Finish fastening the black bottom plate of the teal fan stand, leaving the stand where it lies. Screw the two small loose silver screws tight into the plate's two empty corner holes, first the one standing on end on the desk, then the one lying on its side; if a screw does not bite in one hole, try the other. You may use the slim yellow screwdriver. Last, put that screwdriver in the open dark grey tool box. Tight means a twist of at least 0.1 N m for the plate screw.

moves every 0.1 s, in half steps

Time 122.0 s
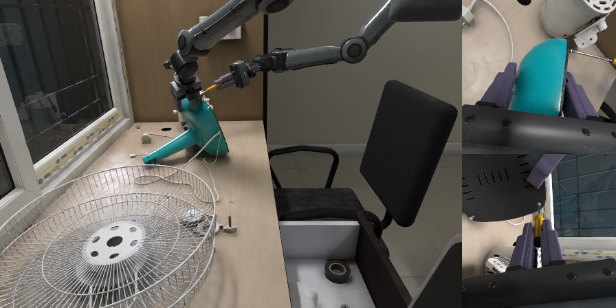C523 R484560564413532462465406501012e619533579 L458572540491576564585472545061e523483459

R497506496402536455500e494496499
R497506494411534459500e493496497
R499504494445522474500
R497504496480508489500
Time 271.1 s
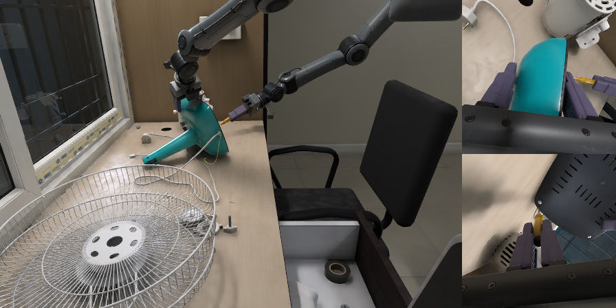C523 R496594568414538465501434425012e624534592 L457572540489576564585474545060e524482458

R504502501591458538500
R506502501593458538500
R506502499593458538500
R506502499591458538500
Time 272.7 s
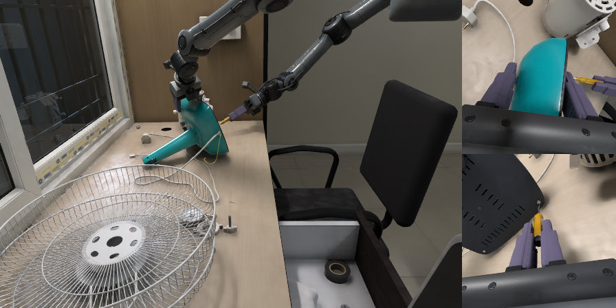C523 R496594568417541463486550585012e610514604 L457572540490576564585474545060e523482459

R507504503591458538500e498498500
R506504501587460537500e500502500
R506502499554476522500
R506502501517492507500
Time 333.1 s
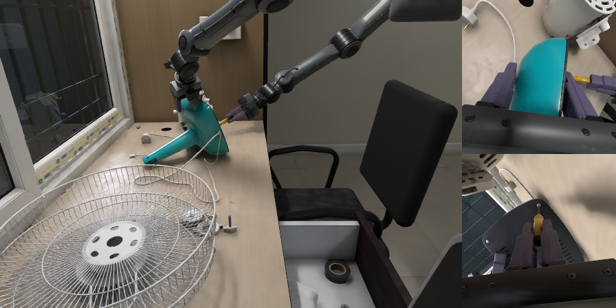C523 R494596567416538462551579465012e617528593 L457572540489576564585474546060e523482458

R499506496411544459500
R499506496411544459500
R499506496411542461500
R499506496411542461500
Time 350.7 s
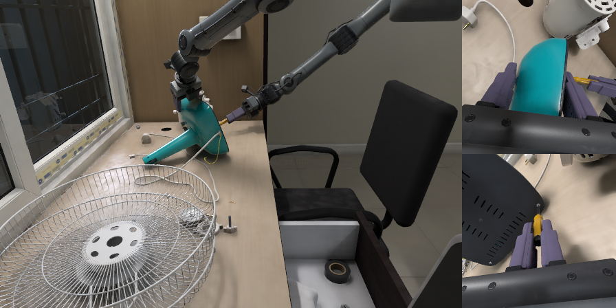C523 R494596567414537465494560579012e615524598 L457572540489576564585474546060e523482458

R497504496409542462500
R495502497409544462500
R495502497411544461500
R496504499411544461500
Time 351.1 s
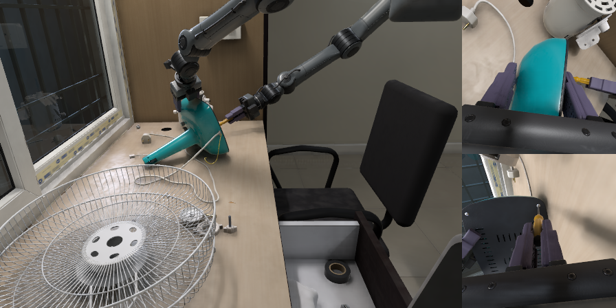C523 R494596567415539465537592512012e618528595 L457572540489576564585474546060e523482458

R496504499409544462500
R498504498409544460500
R497504496411544459500
R497506496411544459500
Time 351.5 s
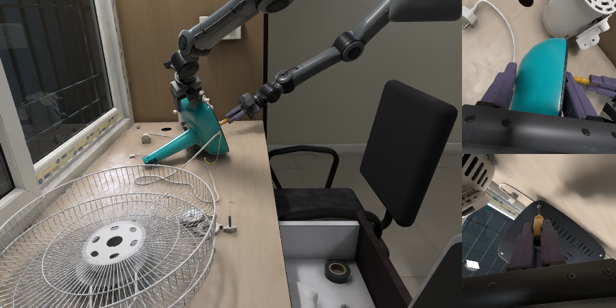C523 R494596567415540465553561441012e619530591 L457572540489576564585474546060e523482458

R497506496411542461500
R497504496411542461500
R497504496409544460500
R497504496409544460500
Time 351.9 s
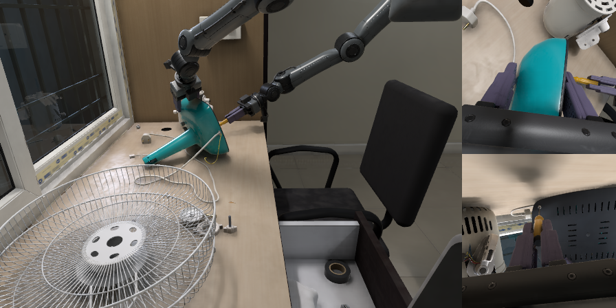C523 R494596567416541464541502409012e618531586 L457572540489576564585474546060e523482458

R497504496411542461500
R497504496411542461500
R497504496411544461500
R497504496411544459500
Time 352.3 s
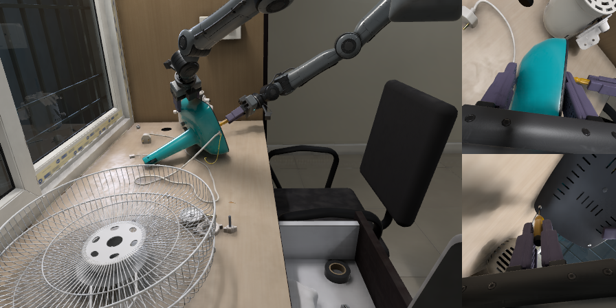C523 R494596567417540461499429429012e615529583 L457572540489576564585474546060e523482458

R497504496415542463500
R497504496448526476500
hold
R498504498497504496500
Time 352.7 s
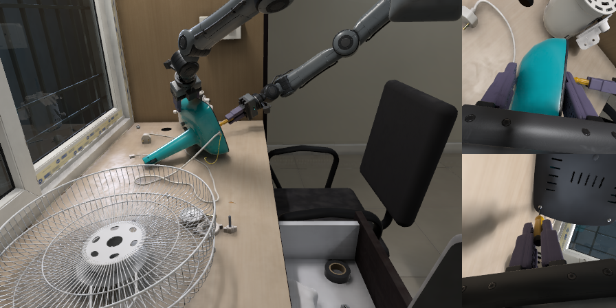C523 R494596567417539461480412456012e613527582 L457572540489576564585474546060e523482458

hold
hold
hold
hold
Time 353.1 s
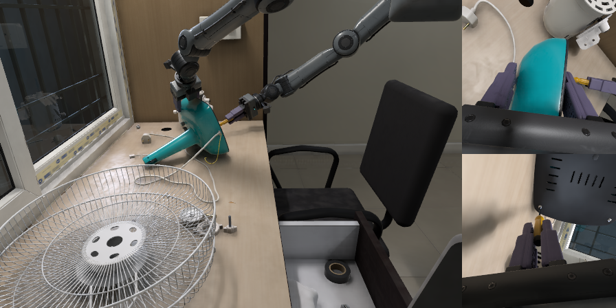C523 R494596567417539461480412456012e613527582 L457572540489576564585474546060e523482458

hold
hold
hold
hold
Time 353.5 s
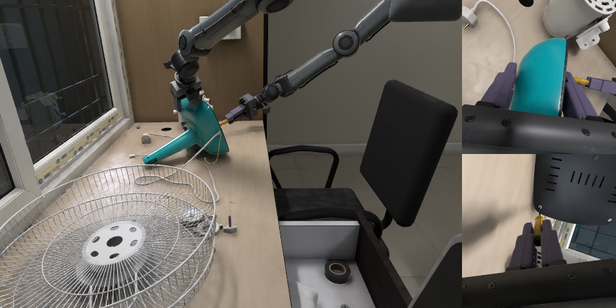C523 R494596567417539461480412456012e613527582 L457572540489576564585474546060e523482458

hold
hold
hold
hold
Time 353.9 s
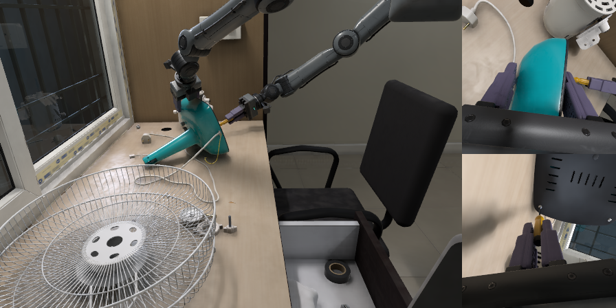C523 R494596567417539461480412456012e613527582 L457572540489576564585474546060e523482458

hold
hold
hold
hold
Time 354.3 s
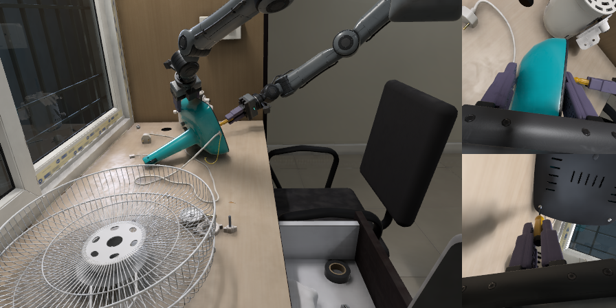C523 R494596567417539461480412456012e613527582 L457572540489576564585474546060e523482458

hold
hold
hold
hold
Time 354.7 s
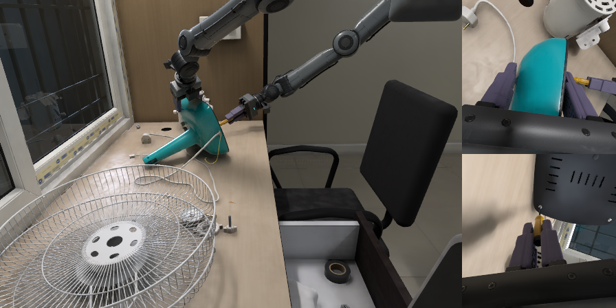C523 R494596567417539461480412456012e613527582 L457572540489576564585474546060e523482458

hold
hold
hold
hold
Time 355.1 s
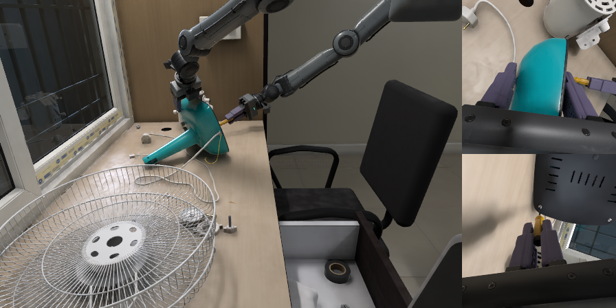C523 R494596567417539461480412456012e613527582 L457572540489576564585474546060e523482458

hold
hold
hold
hold
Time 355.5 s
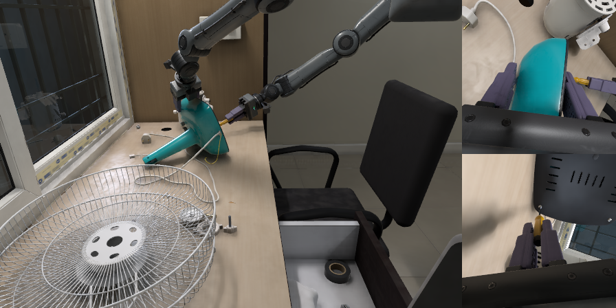C523 R494596567417539461480412456012e613527582 L457572540489576564585474546060e523482458

hold
hold
hold
hold
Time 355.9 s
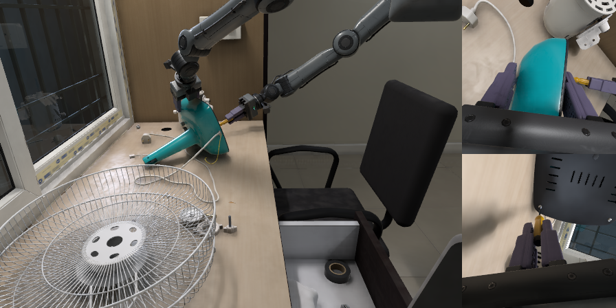C523 R494596567417539461480412456012e613527582 L457572540489576564585474546060e523482458

hold
hold
hold
hold
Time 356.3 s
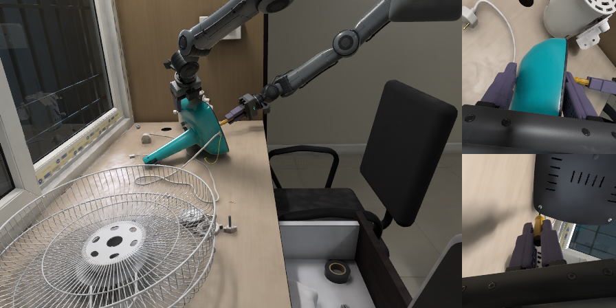C523 R494596567417539461480412456012e613527582 L457572540489576564585474546060e523482458

hold
hold
hold
hold
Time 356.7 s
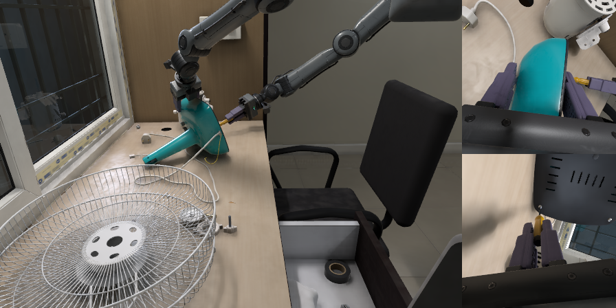C523 R494596567417539461480412456012e613527582 L457572540489576564585474546060e523482458

hold
hold
hold
hold
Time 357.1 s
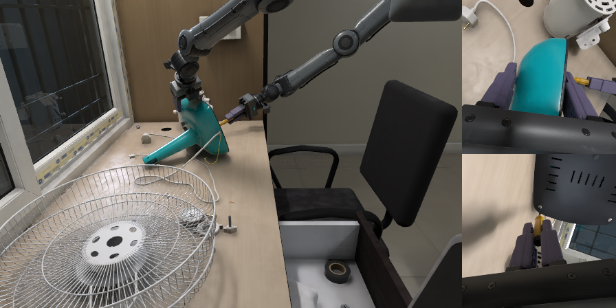C523 R494596567417539461480412456012e613527582 L457572540489576564585474546060e523482458

hold
hold
hold
hold
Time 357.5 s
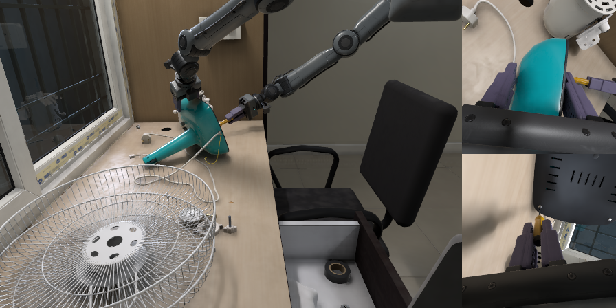C523 R494596567417539461480412456012e613527582 L457572540489576564585474546060e523482458

hold
hold
hold
hold
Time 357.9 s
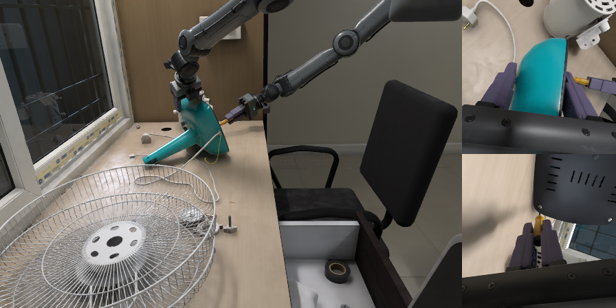C523 R494596567417539461480412456012e613527582 L457572540489576564585474546060e523482458

hold
hold
hold
hold
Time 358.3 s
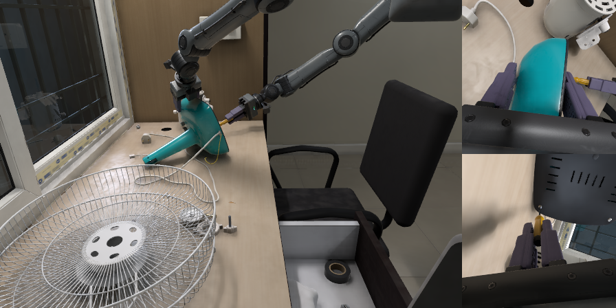C523 R494596567416539461480412456012e613527582 L457572540489576564585474546060e523482458

hold
hold
hold
R502502498
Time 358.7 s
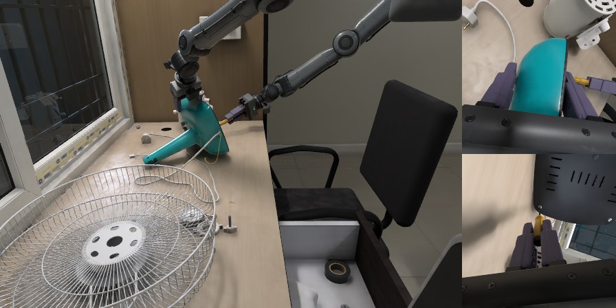C523 R494596567417539461480412456012e613527582 L457572540489576564585474546060e523482458

R504500499
R508500501
R513500504504500499500 L517518503
R515498506524490508500 L512516502
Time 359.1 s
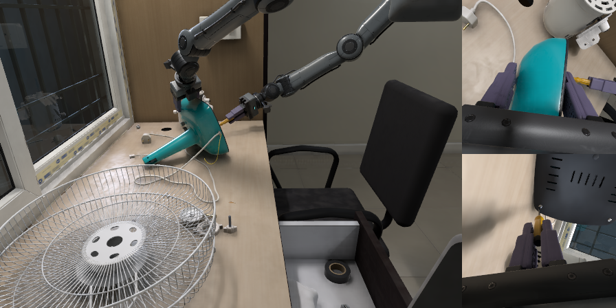C523 R494595567417540462480414453012e617531579 L457572540489576564585474546060e523483458

R515498506545478519500 L510510502501502494500
R511498506565470528500 L506506501501500496500
R511498504572466531500 L502504500
R509500503547478519500 L502502500500498498500
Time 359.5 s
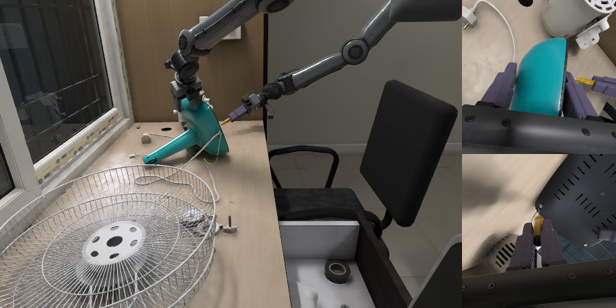C523 R497595568417541463509444418012e621534582 L458572540489576564585474546060e523482458

hold
hold
R500500500500500500500
hold
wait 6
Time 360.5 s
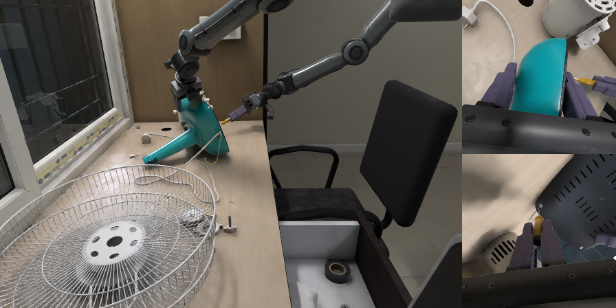C523 R497595568417541463511446416012e622534582 L458572540489576564585474546060e523482458

hold
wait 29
R502484500518492509500 L500502500500500498526
R504466499537482518500e527516516
R506460497544480522500e531518519
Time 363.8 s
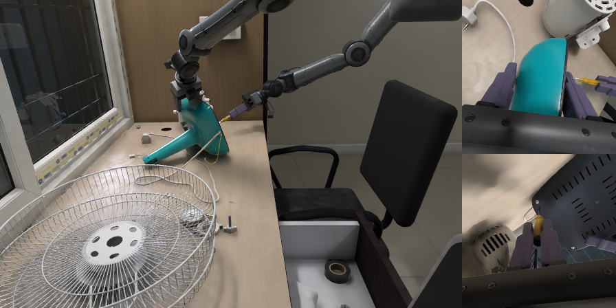C523 R497592568416541463517455412012e625536584 L458572540489576564585475546060e523482458

R505460495542480522500
R509460491542480524500
R511460490542480526500 L500500502502500498500
R511458490542482526500
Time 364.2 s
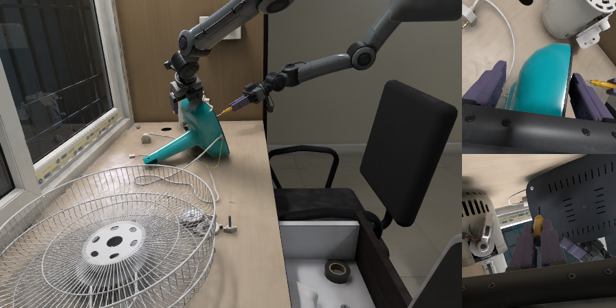C523 R499582566415537463538495408012e631539588 L458572540489576564585473546086e523483459

R511458490543482528500 L498498500
R514458488541484528500 L496488499
R515458490541486528500 L493478497
R514458488543486530500 L489464496
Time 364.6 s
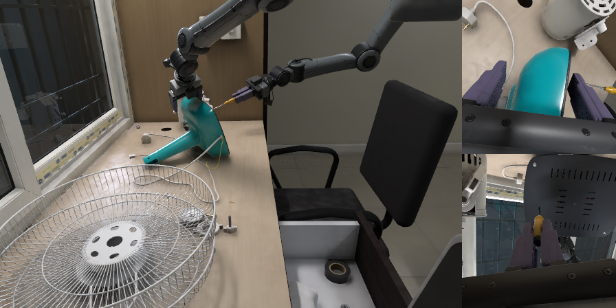C523 R501574564413532463546528416012e638542592 L457571540490576564585473546086e523481458

R516458485543486530500 L485456496
R516458485543488530500 L490452498502498498500
R516458485543490530500 L499454496501494492500
R518458485543490530500 L518458497503488481500
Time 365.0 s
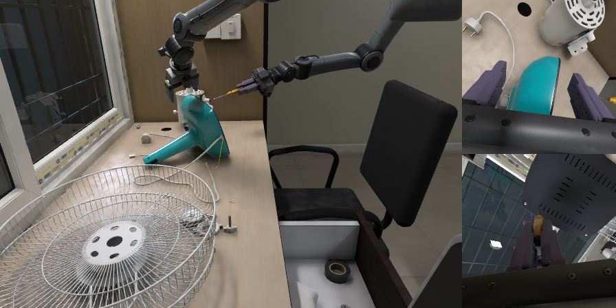C523 R505563561410523464541568439012e643542598 L455560539490576564583471548086e523476456

R518456485545490531500 L536460500508484472500
R518456487545492531500 L547462501509480468500
R518458485543494530500 L551464502509478466500
R516458485545496529500 L553464502509478464500
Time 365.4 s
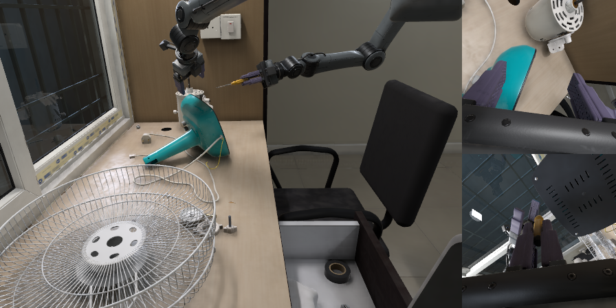C523 R510554558408513464525592469012e647542603 L465551539497573568566450556086e524474447

R516458487545496529500 L557464503507476465500
R516468487545496527500 L559464503507476467500
R516480487545498527500 L561468503507474469500
R514490488547500527500 L565470500505472469500
